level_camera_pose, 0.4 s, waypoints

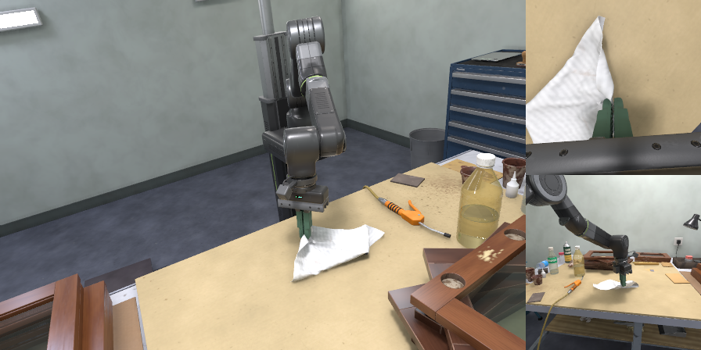R 27 501 705, -6 99 -9, -90 -1 44, 2. Camera 1356, -7 42 90, 99 15 0
R507625426494599491410499544002

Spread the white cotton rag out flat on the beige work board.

R489630432498600495405499531000
